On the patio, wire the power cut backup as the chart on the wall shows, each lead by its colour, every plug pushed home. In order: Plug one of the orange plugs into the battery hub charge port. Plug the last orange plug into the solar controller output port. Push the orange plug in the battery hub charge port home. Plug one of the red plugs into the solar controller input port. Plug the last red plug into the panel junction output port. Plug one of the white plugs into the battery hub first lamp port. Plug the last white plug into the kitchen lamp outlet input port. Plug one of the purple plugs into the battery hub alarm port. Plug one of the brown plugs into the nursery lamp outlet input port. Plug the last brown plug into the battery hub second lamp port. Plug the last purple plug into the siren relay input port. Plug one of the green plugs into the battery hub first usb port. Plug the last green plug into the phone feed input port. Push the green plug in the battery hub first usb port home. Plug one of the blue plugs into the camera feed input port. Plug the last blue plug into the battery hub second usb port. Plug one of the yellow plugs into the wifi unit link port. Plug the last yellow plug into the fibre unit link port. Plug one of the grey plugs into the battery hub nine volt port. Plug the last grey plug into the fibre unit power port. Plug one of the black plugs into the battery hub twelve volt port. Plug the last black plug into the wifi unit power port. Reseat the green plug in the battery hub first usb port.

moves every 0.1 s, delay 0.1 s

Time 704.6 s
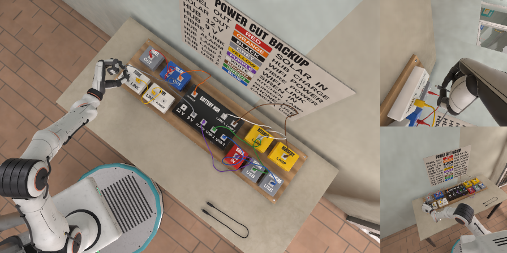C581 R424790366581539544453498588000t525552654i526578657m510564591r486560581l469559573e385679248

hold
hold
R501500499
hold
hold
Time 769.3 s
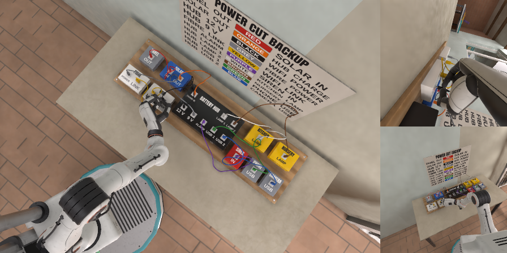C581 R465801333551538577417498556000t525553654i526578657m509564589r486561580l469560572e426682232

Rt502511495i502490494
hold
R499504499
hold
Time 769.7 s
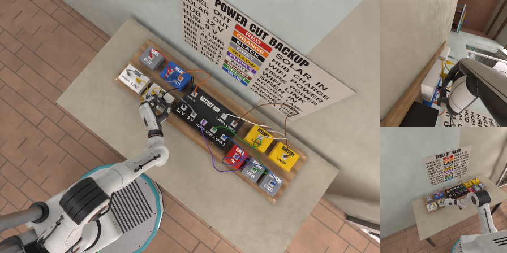C581 R465801333551538577417498556000t525553654i526578657m509564589r486561580l469560572e426682232

hold
R500503500i502489494
R500504499t503515492i503486491
R500505499i503485491
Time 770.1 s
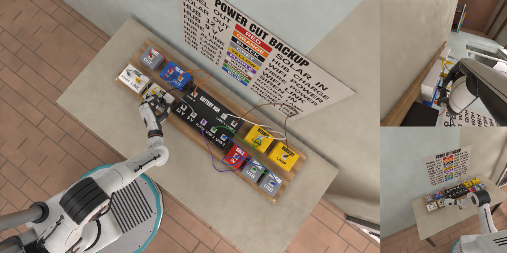C581 R465801333551538577417498556000t525553654i526578657m509564589r486561580l469560572e426682233

R499506499t503517492i503484491
R499506499
R499506498
R500506499
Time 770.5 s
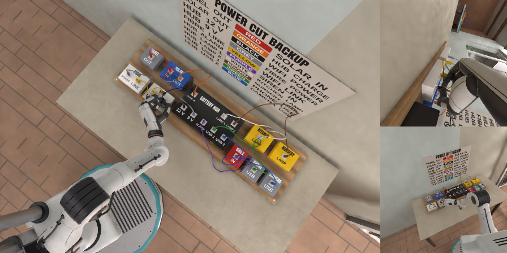C581 R465801333551538577417498556000t524553654i527578657m509564589r486561580l469560572e426683233

R500507499
hold
hold
hold
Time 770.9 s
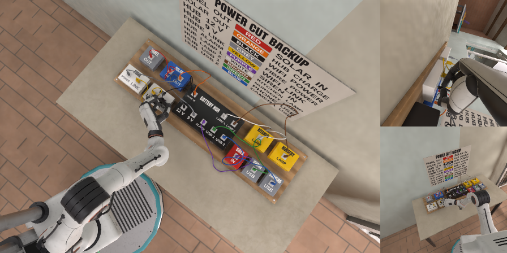C581 R465802333551538577417498556000t523554654i527578657m509564589r486561580l469560572e426683233

R499507499
hold
hold
R500506499
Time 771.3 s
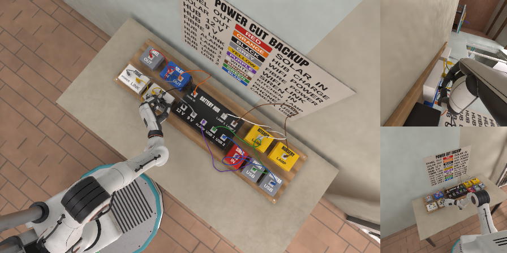C581 R465802333551538577417498556000t523554654i527578657m509564589r486561580l469560572e426683233

hold
R500506499
hold
hold
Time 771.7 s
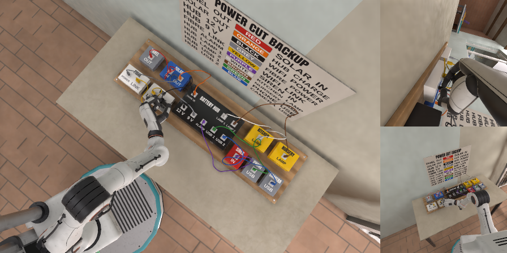C581 R465803333551538577417498556000t523554654i527578657m509564589r486561580l469560572e427684233

hold
hold
R500506499
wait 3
R500507499
hold
R500506499
hold
hold
R500501500500500500500t504515493
Rt503509495i501492494m500498505r500499502l501499502
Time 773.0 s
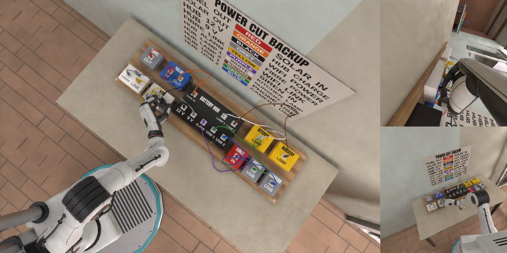C581 R465803333551538577417498556000t523554654i527578657m509564589r486561580l469560572e427684233

Rt502500499i500502498m500499508r500497508l501498506
Rt501495500i498507499m500497512r500496512l501497511
Ri498507500m500499510l501497509
Rt500495501m500500507r500499506
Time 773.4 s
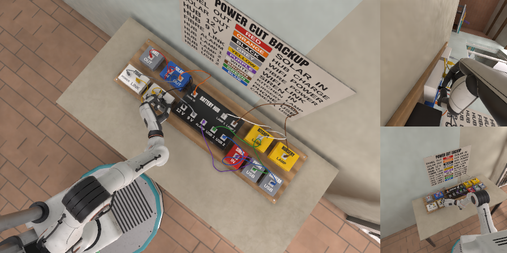C581 R465803333551538577417498556000t524552654i527580656m509562598r486558588l470557579e427684233

Rt500498501l500499502
Rm500501502l500500501
Rt500501500i500499500
R499501499
R498501498500501501500
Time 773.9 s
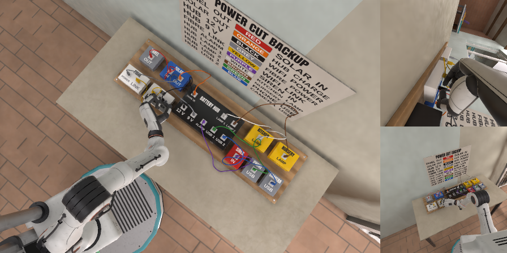C581 R465803333551538577417498556004t524548655i525585657m509562605r486557594l470555585e427684233

R497499497
R496498495
R495498493
R494498491
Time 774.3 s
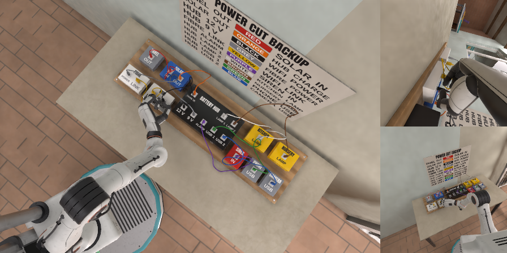C581 R464802332551539577418497557004t524549655i525585657m509562605r486557594l470555585e426682233

R493495490
R491493488
R491492487
R492493488
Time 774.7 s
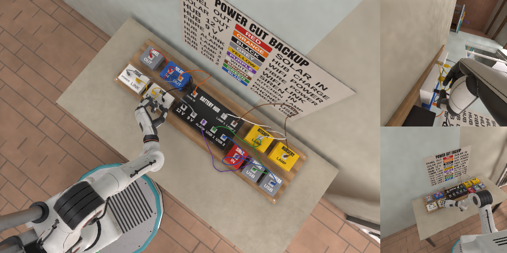C581 R460799327551539577418497556004t524549655i525585657m509562605r486557594l470555585e424679230

hold
hold
hold
R500501499
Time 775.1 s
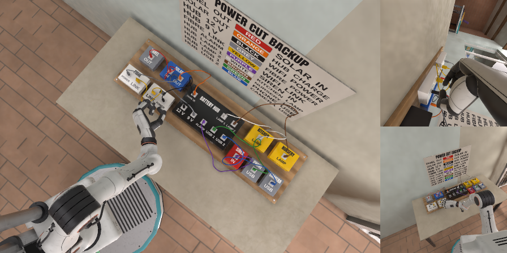C581 R459798325551539577418497556004t524549655i525585657m509562605r486557594l470555585e422677228

R499500498t500495500i499504500
R499496496499501502500t500489501i499510500
R498491494499502505500t499485502i498514500
R497486491499503508500t496484507i497516508
R496482488498505511500t496486514i497516518
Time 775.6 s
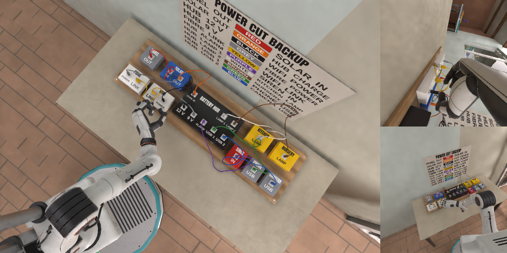C581 R459796324551541576418495558019t524538656i524595657m509562605r486557594l470555585e420675226

R496479486498507513500t499486518i499512518
R498479485497508515500t503485513i500515511
R501484485497508516500t501482506i500514503
R503489486497508515500t501483501i500518501
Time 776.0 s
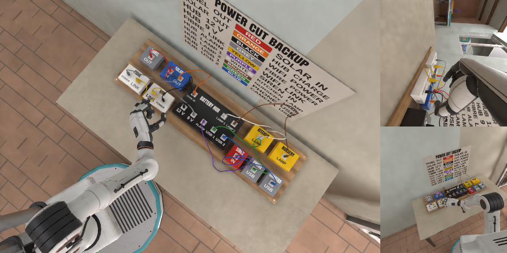C581 R457787317549553569427482566050t522518675i521616677m509562605r486557594l470555585e412667217

R504494488497508514500t502482500i500518500
R504495490497509514500t502482500i500516500
R505496491497509515500t499487500i500511499
R505495490497509515500t497490498i500508498
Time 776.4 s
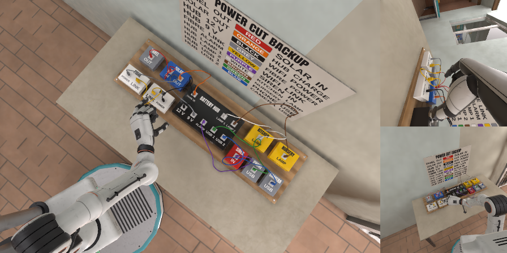C581 R458784312543567561441470575086t524494677i521640678m509562605r486557594l470555585e408664211

R505495489497510515500
R504495489497510514500
R504495490498510513500
R505496490498510513500
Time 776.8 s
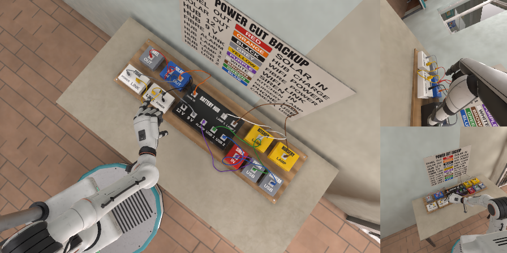C581 R460782307535578552460462584100t521484675i521648676m509562605r486557594l470555585e404662207

R505496489498510513500
R505496489498511514500
R505496489498511514500
R506496489499512513500
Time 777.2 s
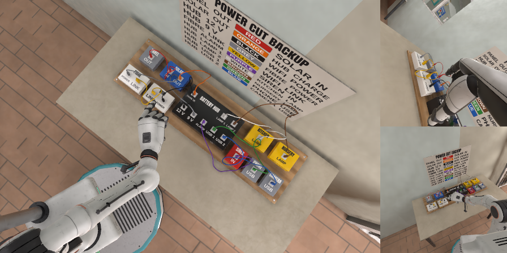C581 R461780302525586545482459589100t521484675i521648676m509562605r486557594l470555585e401660204

R506498489499511512500
R505499489499511512500
R506501489498512512500
R507502488498512512500
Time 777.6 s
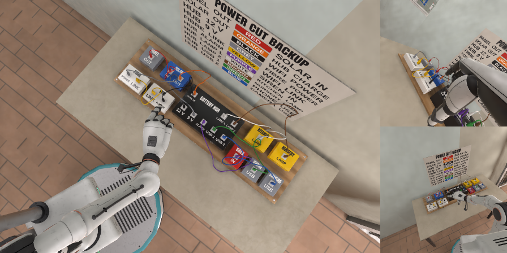C581 R463779297515590540506459591100t521484675i521648676m509562605r486557594l470555585e399659201

R508501487499512512500
R508501487500512512500
R507502487499512512500
R506503487499512511500
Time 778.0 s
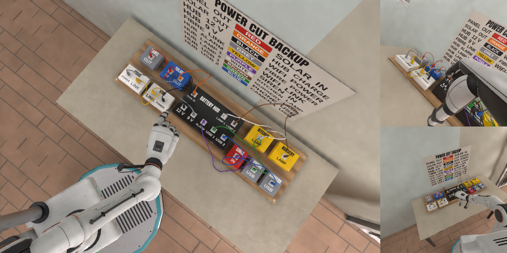C581 R466779292504593537531463588100t521484675i521648676m509562605r486557594l470555585e397659199

R506502488500513511500
R506502487500514512500
R506502486500513511500
R506502487500513511500
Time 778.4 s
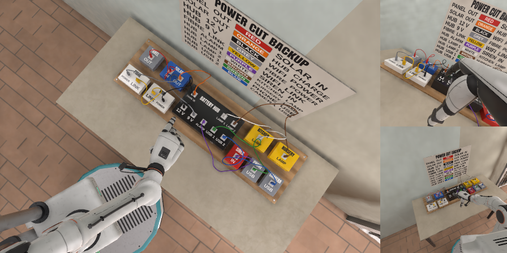C581 R468779286494593537554471579100t521484675i521648676m509562605r486557594l470555585e396658197

R507503488500513510500
R507504487500513510500
R506503487500513510500
R506503487501514510500
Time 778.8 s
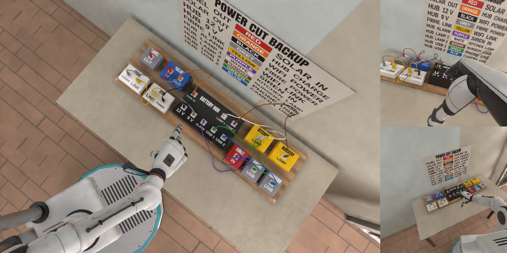C581 R471780281486591540572481567100t521484675i521648676m509562605r486557594l470555585e395658196

R507503486501515510500
R506503487501514509500
R505502489501512508500
R504502491501509506500
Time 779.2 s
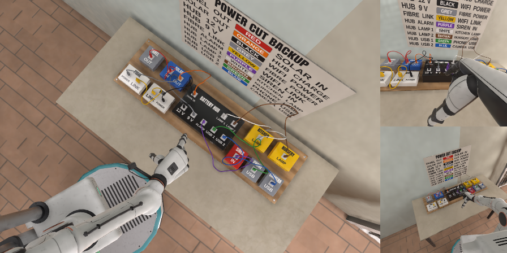C581 R473780275482587546587492549100t521484675i521648676m509562605r486557594l470555585e393658195

R503502493500507504500
R501502496500504503500
hold
hold
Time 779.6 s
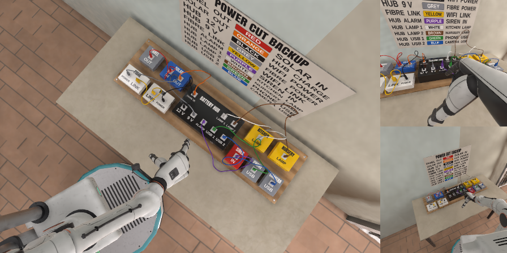C581 R475781273480585549592499539100t521484675i521648676m509562605r486557594l470555585e392657194

hold
hold
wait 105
R501501500500499498500t500506502i500495502
R503500500499497497500t500512502i500487502
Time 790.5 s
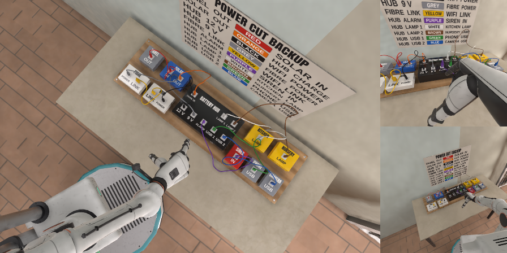C581 R475781273480585549592499539100t521484675i521648676m509562605r486557594l470555585e392658194

R505500501498493495500t500516501i500483501
R506499502498490492500i500488500
R507499503498488490500t500509500i500490500
R507499502498488490500t500510500i500488500
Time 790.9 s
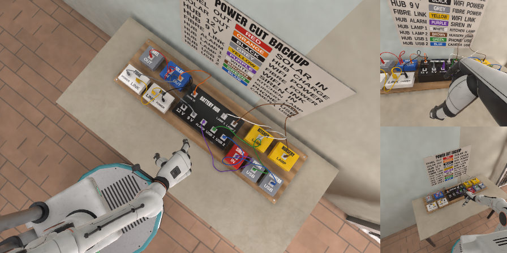C581 R477780273483588545587493548075t521500677i521630678m509562605r486557594l470555585e394658194

R508499503498488490500t500512500i500488500
R509498503498487489500t500510500i500489500
R509498503497486488500t500510500i500488500
R508498502498487488500t500509500i500488500
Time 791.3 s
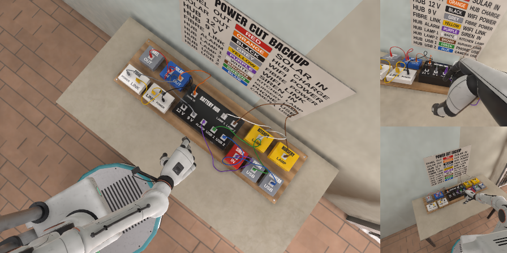C581 R481779274489592539574482564055t521513677i521616678m509562605r486557594l470555585e397658196

R507498502498487488500t500509500i500488500
R507499502498487488500t500510500i500488500
R508499502498487488500t500510500i500487500
R508498502498487488500t500511500i500493500
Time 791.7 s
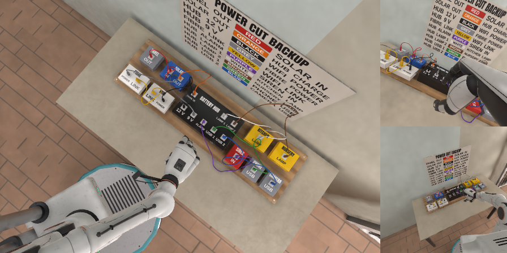C581 R484778275499594534556473579036t521525677i521601678m509562605r486557594l470555585e400659197

R507499502498488489500t500511500i500494500
R507500502499488489500t500511500i500496500
R507499501499488488500t501505498i501491498m500500499r500500499l500500499
R507499501499488488500t500501500i500499500m500499500r500500501l501500500
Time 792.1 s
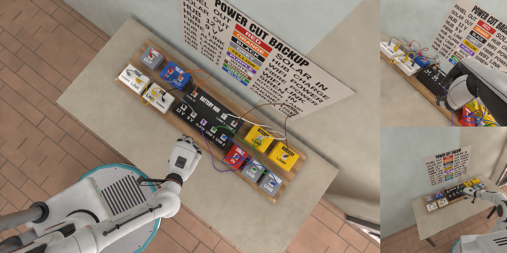C581 R488777276510594532534467588017t521539677i522591678m509562605r486557594l470555585e404660197

R507499501499488487500t500502500i500498500r500500501l501500500
R508500501499488487500t500511498i501492498m500500498r500501498l500500498
R508500501499488487500t500501500i500501500m500501500r500501500l499500500
R507501502499488487500t500499501l500500501
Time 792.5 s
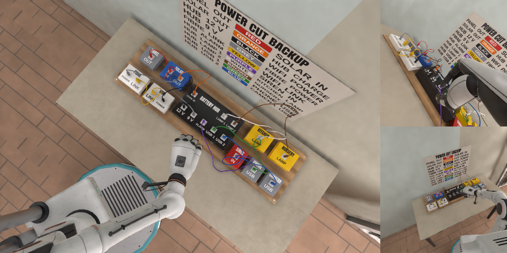C581 R492776277522592533510464593008t522544676i522586677m509561605r486557593l470555584e407661198

R506501502499488487500r500500501
R508501503499488487500t500499500i499503500
R509503503499488488500m500499500
R509506504499489489500
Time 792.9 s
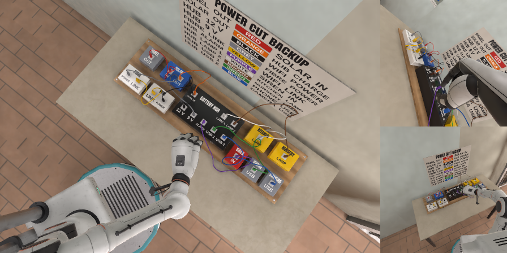C581 R496775278534587536485467593012t522543677i522589678m509563605r486558594l470555585e410662199

R511507505500489488500
R512509505500488487500
R512509504500487487500
R512508505501488487500
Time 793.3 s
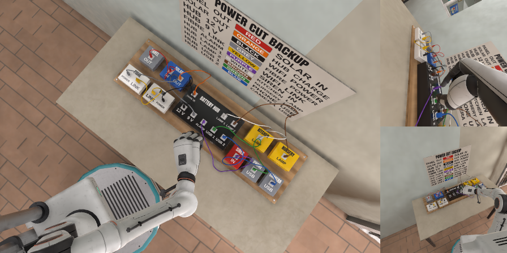C581 R502778280543580542464472589012t522543676i522590678m509562606r486558594l470555585e417665201

R512508505501488487500
R512509505501488486500
R512509505501489486500
R512508505501489486500
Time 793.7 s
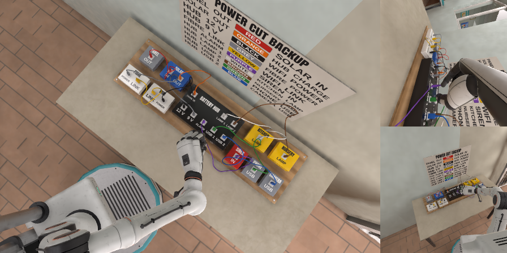C581 R507780283549570552443481580012t522543676i522590678m509562606r486558594l470555585e425670202

R511508504502489487500
R511508504502490488500
R510508503502491489500
R509508503502492489500
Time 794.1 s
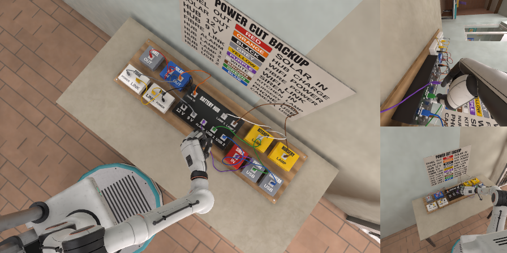C581 R513783286553558562427493568012t522543676i522590678m509562606r486558594l470555585e432675204

R507507502501494492500
R505504501501497495500
hold
R500502500500500499500
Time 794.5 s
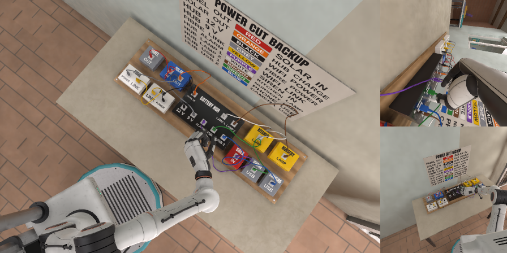C581 R516785287553550568421501561012t522543676i522590678m509562606r486558594l470555585e437678205

hold
R499501500
hold
hold
hold
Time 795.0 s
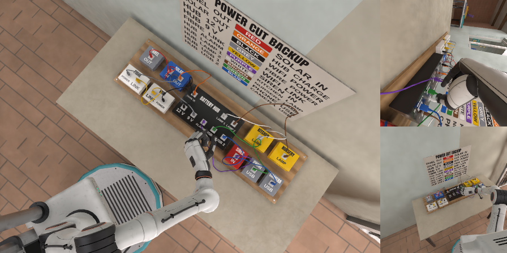C581 R516785287554550568421501561012t522543676i522590678m509562606r486558594l470555585e437678205

R500502500
R501504501
R501505502500499500500
R501506502
R501506502
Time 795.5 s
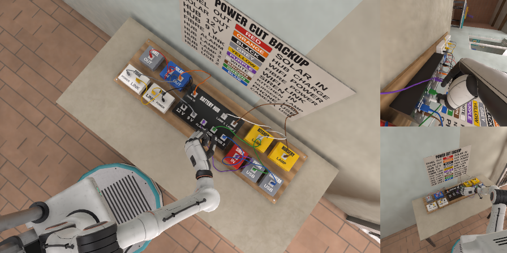C581 R517786288553550569420501561012t522543676i522590678m509562606r486558594l470555585e438679205

R501506502
R502505502
R502505502
R502505502
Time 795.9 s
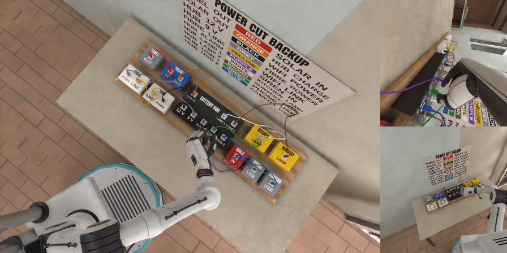C581 R518788289553550569420501561012t522543676i522590678m509562606r486558594l470555585e439681206

R502505502
R502505503
R501505503
R501505503
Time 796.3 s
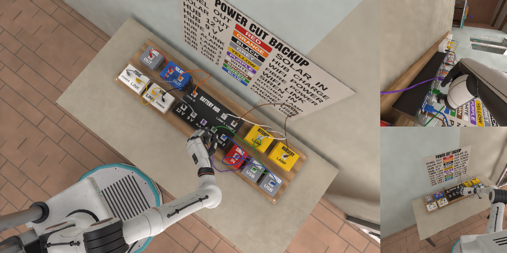C581 R519790290553550569420501561012t522543676i522590678m509562606r486558594l470555585e441682207

R502505503
R503504504
R503504504
R502504503
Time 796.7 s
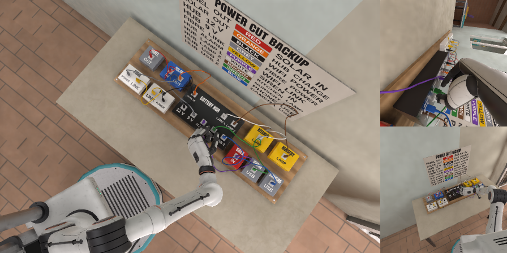C581 R520791292553550569420501561012t522543676i522590678m509562606r486558594l470555585e442684208

R502504503
R503503504
R503503504
R503502503
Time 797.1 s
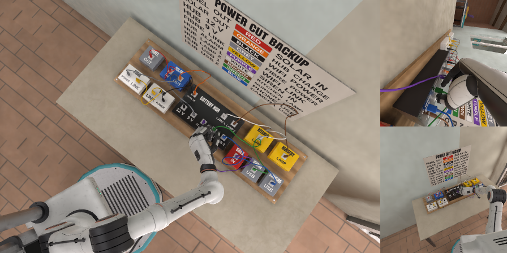C581 R521793294553550569420501560012t522543676i522590678m509562606r486558594l470555585e443686209

R502502502
R501501501
hold
hold
hold
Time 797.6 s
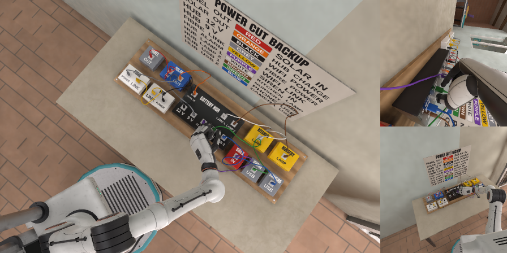C581 R522793295553550569420501561012t522543676i522590678m509562606r486558594l470555585e444686209

R500502500t500503500i500498500
Rt500504500i500497500
R499503500t500504500i500497500
Rt499504500i500497500
Ri500497500
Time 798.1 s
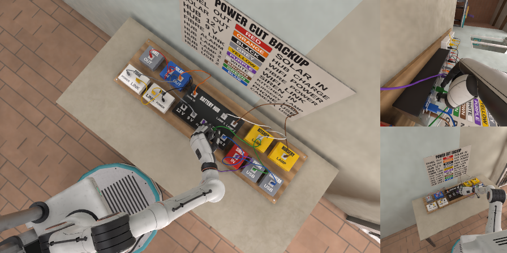C581 R522794295553550569420501561007t522546676i522587678m509562605r486558594l470555585e444687210

Rt500499500i500496500
Ri500496500
Ri500496500
Ri500496500
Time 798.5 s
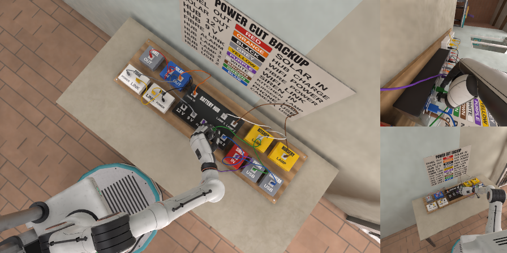C581 R522794295553550569420501561005t521546677i522583678m509562605r486558594l470555585e444687210

Rt500501500i500499500
Rt501511497i502491497m500500498r500500498l500500498
Rt502521494i503482493m500499495r500500496l500500496
Rt503527490i505475489r500500496l501500496
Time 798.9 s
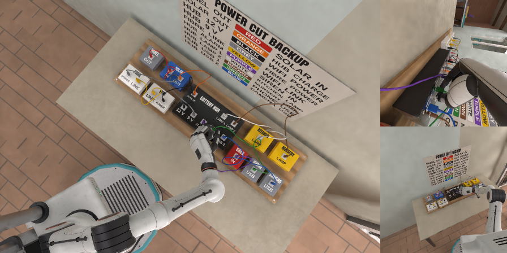C581 R522794295553550569420501561002t521548676i523580678m509562604r486558592l470555584e444687210

Rt502525491m500500495r500500496l501501496
R499502499t503525491i504475489m500500495r500500496l501501496
R499505499t502524492i502474489m500500496r500500496
R499506498m500500496r500501496l500501497
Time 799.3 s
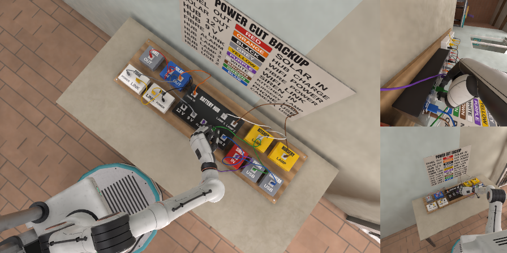C581 R522793295553549569420501561000t522550676i526580678m509561597r486558587l471556578e444687210

R499507498m500500496r500501496l500501497
R499507498m500500496r499501496l500501497
R499507498t504524492m500501496r499501496l500501497
R499508498
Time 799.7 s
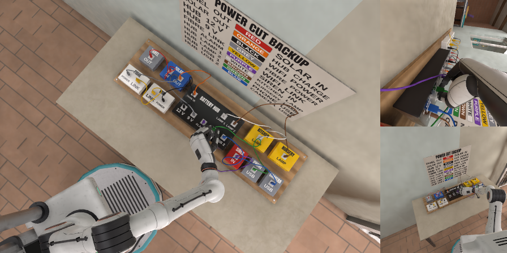C581 R522794295553549569420501561000t520550676i526580678m509561592r486558582l470558574e445687210

Rt505524492m500502498r500502498l500501498
hold
hold
R499508498t507524492m500501499r499501499
hold
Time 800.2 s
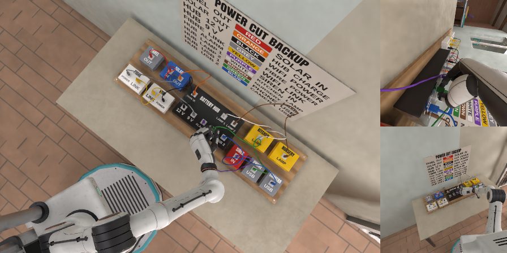C581 R522794295553549569420501561001t520550676i526581678m509563589r486560580l469559572e445687210

hold
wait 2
Rt509524492i502474489
hold
hold
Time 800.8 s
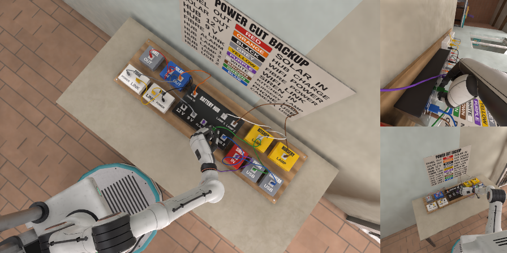C581 R522794295553549569420501561001t520550676i526581678m509564589r485561579l469559572e445687210

R500503500
R499505499
R499505499
R499504499
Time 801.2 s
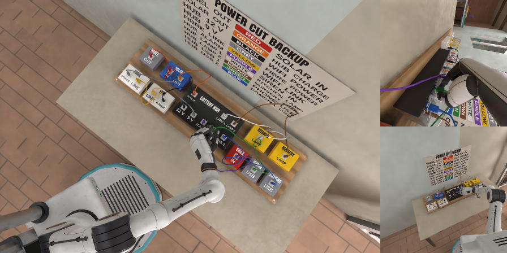C581 R522794295553549569420501561001t521550676i525580678m509564589r485561579l469559572e445687210

R499503500
Rt509525491
hold
R499502499
